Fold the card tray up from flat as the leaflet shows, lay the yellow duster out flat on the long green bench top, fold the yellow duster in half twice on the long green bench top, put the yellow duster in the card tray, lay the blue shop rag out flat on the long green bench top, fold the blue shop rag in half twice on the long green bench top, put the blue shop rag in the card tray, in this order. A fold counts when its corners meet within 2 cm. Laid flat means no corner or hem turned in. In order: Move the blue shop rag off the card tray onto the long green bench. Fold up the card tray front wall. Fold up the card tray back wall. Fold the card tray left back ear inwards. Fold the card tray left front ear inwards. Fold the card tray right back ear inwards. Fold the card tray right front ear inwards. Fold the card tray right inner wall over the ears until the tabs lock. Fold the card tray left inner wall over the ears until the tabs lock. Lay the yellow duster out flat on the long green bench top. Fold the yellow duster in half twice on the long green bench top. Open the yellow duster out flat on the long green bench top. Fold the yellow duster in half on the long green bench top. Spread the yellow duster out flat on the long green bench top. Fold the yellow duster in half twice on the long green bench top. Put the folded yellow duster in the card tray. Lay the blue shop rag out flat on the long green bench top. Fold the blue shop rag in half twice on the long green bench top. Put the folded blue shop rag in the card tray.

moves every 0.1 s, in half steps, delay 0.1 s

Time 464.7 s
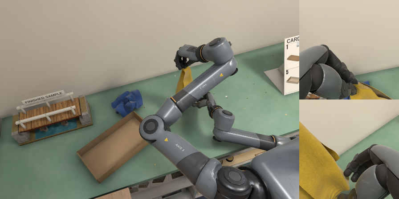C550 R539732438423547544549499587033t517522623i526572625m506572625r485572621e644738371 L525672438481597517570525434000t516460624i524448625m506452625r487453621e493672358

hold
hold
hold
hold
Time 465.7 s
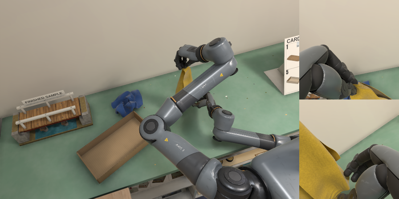C550 R539732438423547544549499587033t517522623i526572625m506572625r485572621e644738372 L526671438481597517570525434000t516460624i524448625m506452625r487453621e493672358

R490496509e495490522
R494498504
hold
hold
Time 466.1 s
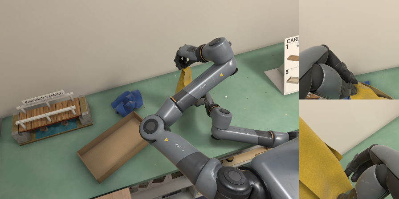C550 R537731439423547544549499587033t517522623i526572625m506572625r485572621e643736376 L525672438481597517570525434000t516460624i524448625m506452625r487453621e493672358

hold
hold
hold
hold
Rt500503500i500496500m500496500r500496500
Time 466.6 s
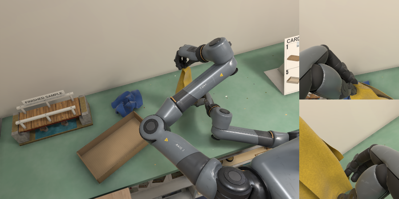C550 R537731439423547544549499587033t517522623i526572625m506572625r485572621e643736376 L525672438481597517570525434000t516460624i524448625m506452625r487453621e493672358

Rt500504501i500495500m500495500r500495500
Rm500495500
Rt500504500i500495500m500495500r500495500
Rt500505500i500495500m500495500r500495500
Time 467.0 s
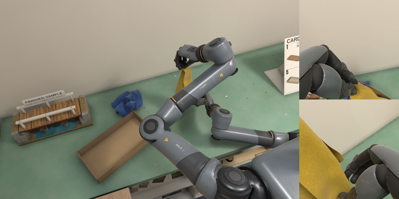C550 R537731439423547544549499587026t517525624i525568625m506567625r486568621e643736376 L525672438481597517570525434000t516460624i524448625m506452625r487453621e493672358

Rt500505500i500495500m500495500r500495500
Rt500504500i500495500m500495500r500495500
Rt500505500i500495500m500495500r500495500
Rt500505500i500495500m500495500r500495500
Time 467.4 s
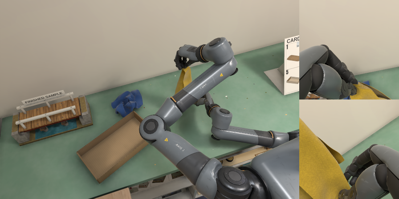C550 R537731439423547544549499587015t517530624i525562625m506562625r486562621e643736376 L525672438481597517570525434000t516460624i524448625m506452625r487453621e493672358

Rt500505500i500495500m500495500r500495500
Rt500505500i499495500m500495500r500495500
Rt500505500i499494500m500495500r500495500
Rt500505500i499494500m500494500r500495500
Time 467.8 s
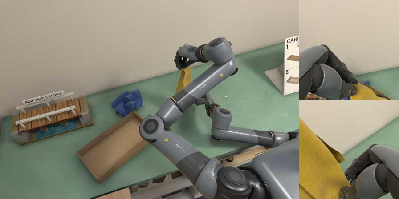C550 R537731439423547544549499587004t517536624i524556625m506555625r487556621e643736376 L525672438481597517570525434000t516460624i524448625m506452625r487453621e493672358

Rt500505500i499494499m500494500r500495500
Rt500506499i499494498m500495499r500495500
Rt500507499m500496499r500496500
Rt501510497i500494498m500497498
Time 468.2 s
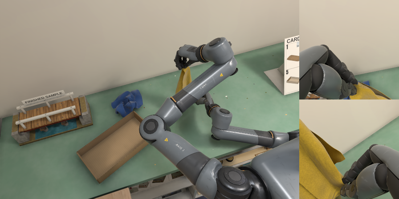C550 R537731439423547544549499587000t517537625i524552625m506550626r487550621e643736376 L525672438481597517570525434000t516460624i524448625m506452625r487453621e493672358

Rt502516495i499491497m500495497
Rt502521492i499488495m500493496
hold
hold
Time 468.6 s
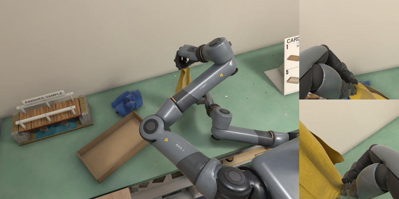C550 R537731439423547544549499587000t516538625i524551625m506550625r487548621e643736376 L525672438481597517570525434000t516460624i524448625m506452625r487453621e493672358

hold
hold
hold
hold
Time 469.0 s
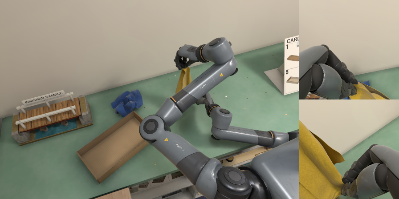C550 R537731439423547544549499587000t516539624i524552625m506550625r487548621e643736376 L525672438481597517570525434000t516460624i524448625m506452625r487453621e493672358

hold
hold
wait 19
R502494501 Le498492499
R503490503501498498500 Le493486495
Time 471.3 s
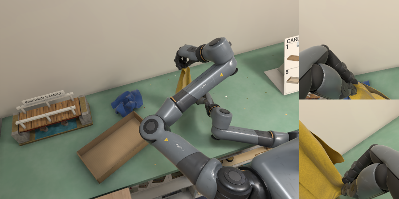C550 R537731439423547544549499587000t516539624i524552625m506550625r487548621e643736376 L525672438481597516570525434000t516460624i524448625m506452625r487453621e493672358

R506490507500496496500 L499500502
R511492511500494494500 Le495486496
R515492515501494492500 L498498504499502497500e493480495
R521494517500492489500 L498498504499504497500e490480492
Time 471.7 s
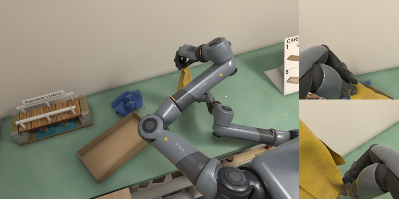C550 R539729441423549541546497589000t516539624i524552625m506550625r487548621e644735378 L525671439481597516570525433000t516460624i524448625m506452625r487453621e492670357

R524490521501490487500 L498502504498504499500
R525484523502488486500 L498500506498504499500e494486493
R528484527502488484500 L497502507499504497500
R531484530501486481500 L495502507499504497500
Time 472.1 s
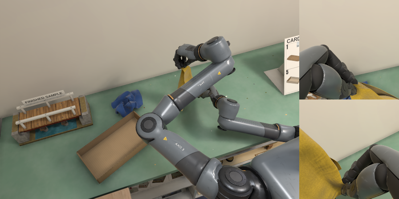C550 R544727446426557536538492592000t516539624i524552625m506550625r487548621e649733381 L525672440483597516569523431000t516460624i524448625m506452625r487453621e491666356

R532480533501484481500 L495504507497506497500
R534476533502484479500e534474538 L495504507496506498500
R536474534500484478500 L494504508498506499500
R533470535501482477500 L496504509499506497500
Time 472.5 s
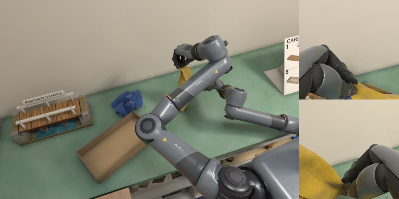C550 R551723452431567528526486596000t516539624i524552625m506550625r487548621e656728388 L524673441485598514566520428000t516460624i524448625m506452625r487453621e490666355

R532466537502480475500 L494506508497506497500
R533464535502480475500 L494508508497506497500
R531462535502480475500e526448541 L494510510497508497500
R529462536502480475500 L494512510497508497500
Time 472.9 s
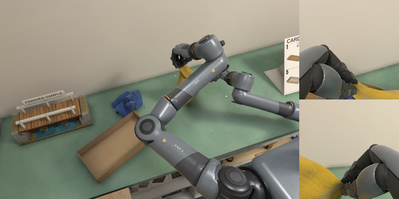C550 R559716460441578520508482598000t516539624i524552625m506550625r487548621e662720396 L523674443488598513563518424000t516460624i524448625m506452625r487453621e490667355

R525460534502480475500 L494512508498506499500
R521460533502480475500 L494512508498506499500
R519458532502480475500 L494512508497506497500
R516458528502482475500 L494514510497508497500
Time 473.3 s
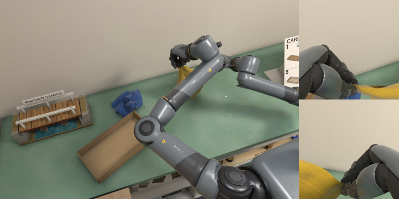C550 R564708467455588513490481598000t516539624i524552625m506550625r487548621e665708405 L522677445490599511559515421000t516460624i524448625m506452625r487453621e489668354

R512458524502482475500 L494516508497508497500
R508460523501482477500 L494516508497506497500
R504460521502482479500 L494514508499506497500
R503464519502482479500 L496514509498506499500
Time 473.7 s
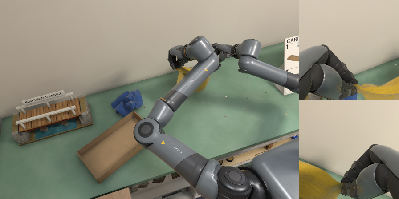C550 R567699472470595509473483595000t516539624i524552625m506550625r487548621e664698411 L520680447493599510555512418000t515460624i524448625m506452625r487453621e488670353

R502468516502484479500 L495514507498504499500
R499470513501486481500 L497516507499504497500
R497472512502488484500 L495514507499504497500e497500497
R496476509502488486500 L496512505498504499500
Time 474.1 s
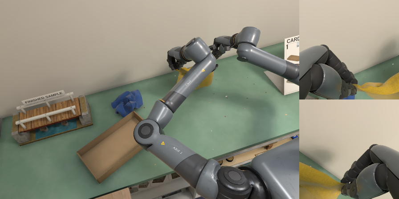C550 R568693476483598507460487591000t516539624i524552625m506550625r487548621e660689415 L520684449495600509552510415000t515460624i524448625m506452625r487453621e488671353

R495480507501490487500 L497512503498504499500
R496482505500492489500 L498512504498504499500
R498486506502492490500 L498508504
R497490503501494492500 L499506502499502497500
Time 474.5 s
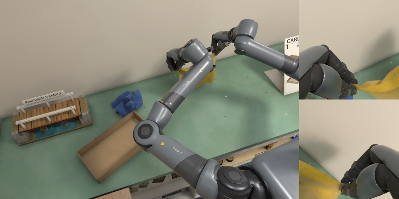C550 R567688478492599507452490587000t516539624i524552625m506550625r487548621e656683417 L519686450496600507550509414000t515459624i524448625m506452625r487453621e488671352

R498494504500496496500 L500504500
R499494502501498498500 L500502500
hold
hold
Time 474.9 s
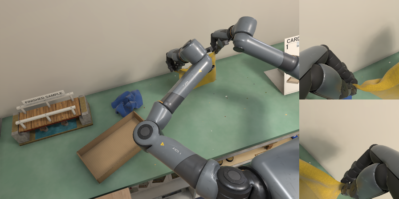C550 R567687478495600507450491586000t516539624i524552625m506550625r487548621e655681418 L519687450497600507550508414000t515459624i524448625m506452625r487453621e488672352

hold
hold
hold
hold
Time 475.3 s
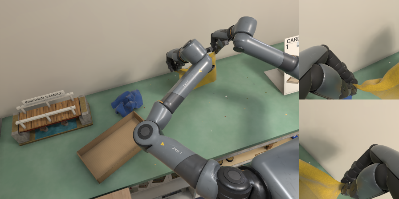C550 R567687478495600507450491586000t516539624i524552625m506550625r487548621e655681418 L519687450497600507550508414000t515459624i524448625m506452625r487453621e488672352

hold
hold
hold
hold
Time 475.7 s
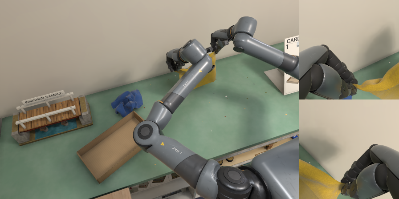C550 R567687478495600507450491586000t516539624i524552625m506550625r487548621e655681418 L519687450497600507550508414000t515459624i524448625m506452625r487453621e488672352

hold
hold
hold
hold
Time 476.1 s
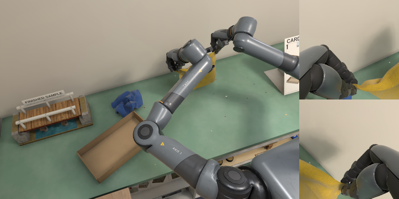C550 R567687478495600507450491586000t516539624i524552625m506550625r487548621e655681418 L519687450497600507550508414000t515459624i524448625m506452625r487453621e488672352

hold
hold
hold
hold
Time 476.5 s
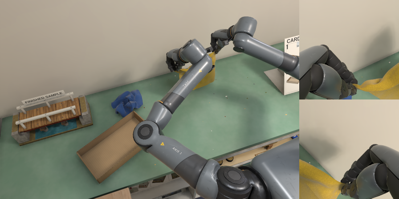C550 R567687478495600507450491586000t516539624i524552625m506550625r487548621e655681418 L519687450497600507550508414000t515459624i524448625m506452625r487453621e488672352

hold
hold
R503508497 L502508494500502500500
R509518493498500499500 L505518489499504502500
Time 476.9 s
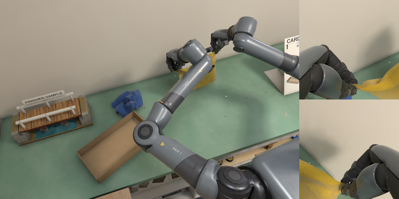C550 R567687478495600507450491586000t516539624i524552625m506550625r487548621e655681418 L519687450497600507549508413000t515459624i524448625m506452625r487453621e488672352

R514528488 L508526482497506501500
R517532485496500498500 L510532476496506498500
R517536481e526512494 L511534474496504498500
R516534478497500497500 L511534474496502498500e488514482
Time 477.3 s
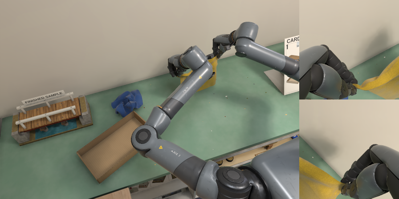C550 R570694476496600505450493586000t516539624i524552625m506550625r487548621e658684417 L521693446497600505546506411000t515459624i524448625m506452625r487453621e486675350

R514534476495500496500 L511532472496502498500
R513532473494500498500 L511532472494502498500
R512532470494500498500 L511532472495500496500
R511530472494500498500 L512530470495500496500
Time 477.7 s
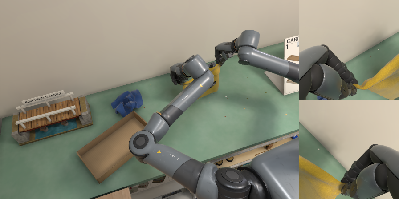C550 R573701470498600502450497586000t516539624i524552625m506550625r487548621e663687415 L523700440498600502545503411000t515459624i524448625m506452625r487453621e484678346

R511530472494500498500 L512530470494500498500
R512530470493500495500 L512530470493500497500
R513530469493500495500 L512530470493500497500
R513530469494500498500 L513530469494500498500
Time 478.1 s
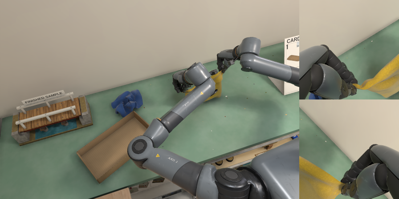C550 R576708464500600498450502586000t516539624i524552625m506550625r487548621e667690413 L526707434501600498545498411000t515459624i524448625m506452625r487453621e482681343

R513530469494498498500 L513530469494500498500
R513528469495498496500 L513530469493500497500
R513528469493500495500 L512528470493500497500
R512528470493500497500 L512528470493500497500
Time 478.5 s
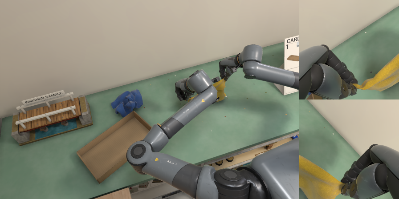C550 R579714457502600495449506586000t516539624i524552625m506550625r487548621e671693411 L529713427503600494545493411000t515459624i524448625m506452625r487453621e481684340

R513528469493500497500 L513528469494500498500e494506482
R513528469494500498500 L515528465494500498500
R514526467495500496500 L515524465495500496500
R515526465493500495500 L514526467493500495500
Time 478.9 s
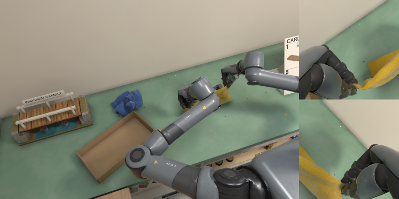C550 R582720450504599490450511586000t516539624i524552625m506550625r487548621e674695408 L532719420505599490545489411000t515459624i524448625m506452625r487453621e480686336

R514522467493500497500 L514524467493500497500
R514524467493500497500 L514524467493500497500
R515522465493500495500 L515522465493500497500
R515522465493500495500 L513522464493500497500
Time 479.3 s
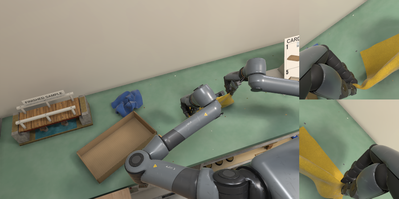C550 R585725442507599485450517585000t516539624i524552625m506550625r487548621e678697405 L535725412508599485544483412000t515459624i524448626m506452625r487453621e480689333

R513520464493500497500 L513522464493500497500
R515520465493500497500 L515520463493500497500
R515518465493500495500 L517518464493500495500
R515518463493500495500 L517518464493500495500e495504487
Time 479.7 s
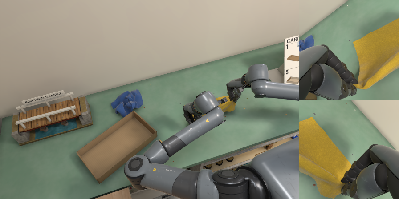C550 R588730434510598480451522584000t516539624i524552625m506550625r487548621e681699403 L538729404510597480544478413000t515459624i524448626m506452625r487453621e479691330

R515516465494500498500 L514516467494500498500
R512514470494500498500 L510512470494500498500
R509510478495500496500 L510510476
R507508483 L507508483496500498500
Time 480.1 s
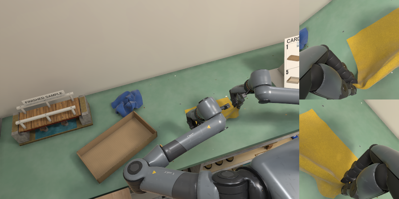C550 R591733427512596476451526583000t516539624i524552625m506550625r487548621e684700400 L541732397512596476544473414000t515459624i524448626m506452625r487453621e478692327

R504504491498500499500
L501500498
hold
hold
hold
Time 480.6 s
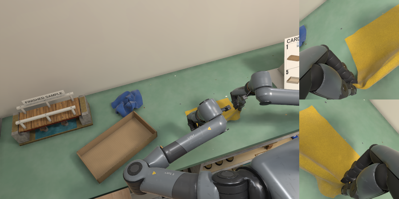C550 R592734426513596475451528583000t516539624i524552625m506550625r487548621e684700400 L541733396513596475543472414000t515459624i524448626m506452625r487453621e478693326

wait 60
R500504500 L499506497502500501500
R501508498498500499500 L500514496504500502500
R501514498496500498500 L500520496506500502500
R500516500496500498500 L500524494507500503500
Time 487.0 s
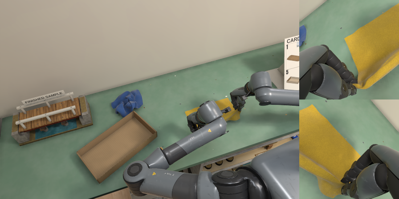C550 R592735425513596474452529583000t516539624i524552625m506550625r487548621e684701400 L541735395512597477544474414000t515459624i524448626m506452625r487453621e478694325

R500518500497500497500 L500526494509500504500
R500518500495500496500 L500524494513500505500
R498518499 L500518496517500505500
R497518501498498499500 L500512496520500504500
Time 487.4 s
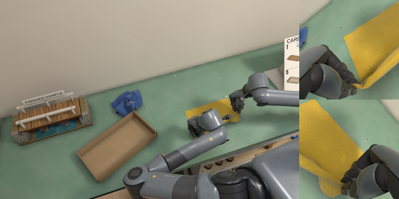C550 R592739425515595471452533582000t516539624i524552625m506550625r487548621e683702400 L541740394509598485544483412000t515459624i524448626m506452625r487453621e478696322

R498518506500498500500 L500512496521500502500
R497516507504498502500 L499512497523500503500
R494514508505496504500 L499510497523500503500
R494512510507496505500 L499510497523500503500
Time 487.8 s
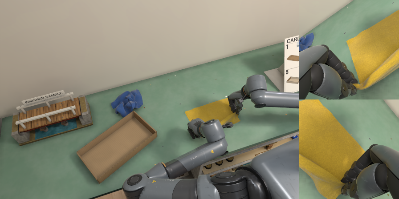C550 R591743427515595473451531581000t516539624i524552625m506550625r487548621e683703399 L541743394506600501544498410000t515459624i524448625m506452625r487453621e478698316

R494510510508498506500 L498510499523500503500
R493508512508498506500 L496510498522500505500
R493508512510498506500 L496510498522500505500
R493508512510498506500 L497510501523500503500
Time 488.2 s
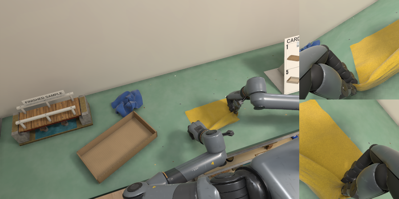C550 R589745429512597479448525582000t516539624i524552625m506550625r487548621e683704398 L540745394504598517544514411000t515459624i524448625m506452625r487453621e478700310

R494508510510498506500 L497508501521502502500
R494506510510498506500 L497506501518502503500
R496504509508500506500 L498506499514500502500
R498504506506500502500 L500504500510500502500e499500493
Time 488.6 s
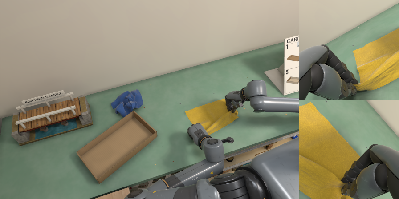C550 R588746432508599486446516582000t516539624i524552625m506550625r487548621e684705397 L540746395502595532543528414000t515460624i524448625m506452625r487453621e478702305

L500502500
hold
L500502500
R500500500
hold
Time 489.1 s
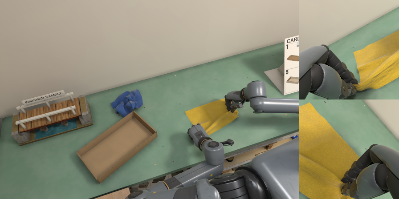C550 R587747432507599488446514583000t516539624i524552625m506550625r487548621e685705396 L540747395501594534543531415000t515460624i524448625m506452625r487453621e478702304

Rt503518493i499488496m500494497
Rt502511496i500495498m500500498r500505501 Lt502490496i500506498m500498499r500494501
Rt501496499i501508500m500511500r499511500 Lt502505499i501492500m500488501r499489501
Rt501486500i501516501m500514500r498520500 Lt501516499i502484500m500480500r498479501
Rt501483500i502518500m500517500 Lt501518500i502482500m500484501
Ri501513499r499511500 Li501487499m500488500r499489499
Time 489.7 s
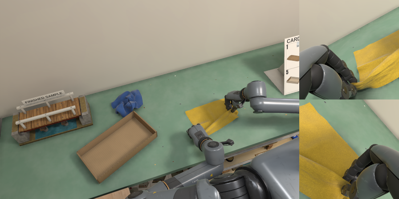C550 R587747433507599488446514583006t517536623i524558625m506559625r486558621e685705396 L540747395501594534543531415005t517463623i524442625m506442625r486442622e478702304

Rt500494500i501505499r500505500 Lt500506500r500495499
Rt500499500 Li500499499
hold
hold
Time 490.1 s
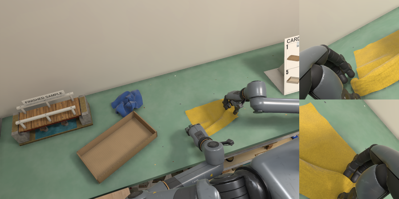C550 R587747433507599488446514583030t517523624i526570625m506570625r485570621e685705396 L540747395501594534543531415030t517477623i526430624m506430625r485430621e478702304

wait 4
R500486500e504490506 L498486499
R500474500 L494474498
R501468503 L492470499498500499500
R504470506502502501500 L498470504496504500500e504508491
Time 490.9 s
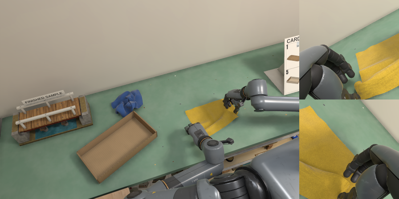C550 R587743433507599488446514583030t517524624i526570625m506570625r485570621e685704397 L539743395501594534543531415030t517477623i526430624m506430625r485430621e477701304

R503472508 L505468509494504500500e545578460
R505470513503504503500 L486470514489500500500e569610449
R512466524507508505500 L466470525482500501500e547570491
R516466535507512503500 L466470536477502503500
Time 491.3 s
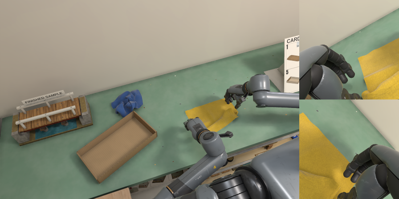C550 R589737435505599490448511584030t517524624i526570625m506570625r485570621e686701398 L537737397502596527542524412031t517477623i526430624m506430625r485430621e485712298

R517468544509514504500 L471468544475504503500
R517472544508514506500 L473468543476504501500
R515474537508512506500 L476470538478504502500
R514476530507510503500 L481472529481502503500
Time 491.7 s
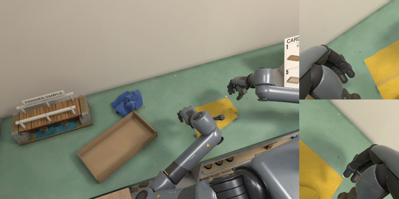C550 R592730444501600496456504590030t517524624i526570625m506570625r485570621e687699398 L531730406502600509539508408031t517477623i526430624m506430625r485430621e485713309

R510482524506506502500 L486478522487502501500
R506490516504504502500 L491488516491502501500
L494496508
hold
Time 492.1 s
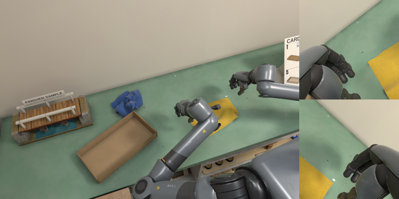C550 R594727449499600499460500592030t517524624i526570625m506570625r485570621e688698398 L528727410501600500537499407031t517477623i526430624m506430625r485430621e485710319

hold
hold
R496506500498502499500 L503506508498500499500
R489514500494502498500 L509512521496502498500
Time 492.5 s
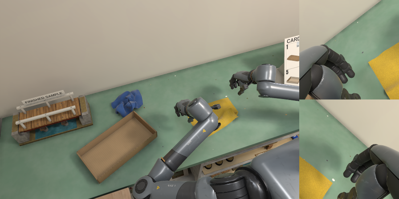C550 R594727448499600499460500592030t517524624i526570625m506570625r485570621e688698398 L528727410501600500537500407031t517477623i526430624m506430625r485430621e485710319

R485522500493504497500 L515518532493504497500
R483530499491504496500 L516524539491504496500
R482530497489504495500 L517526542491504496500
R482530497489504495500 L517526542493504497500
